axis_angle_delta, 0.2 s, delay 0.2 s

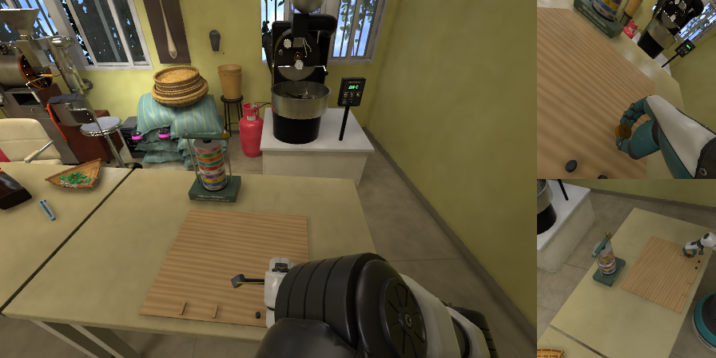R 168 -395 62, 0 0 -100, 39 -92 0, 23, tips 15 27 125, 23 65 125, 6 66 125, -10 42 56, -22 42 51. Base. Head -62 38. Camera 21 -82 748, 37 -69 -62, -88 -47 -1

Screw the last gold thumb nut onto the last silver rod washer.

position: 0.3 0.0 0.0; rotation: -0.10 0.98 -0.15 0.2; gripper: 0.8; thumb: 0.2 1.8 -0.5; index: -0.1 -0.9 -0.3; middle: 0.0 -0.9 -0.3; ring: 0.0 0.0 0.0; little: 0.0 0.0 0.0
base: 6.9 1.5 0.1
head: 0.2 -0.1
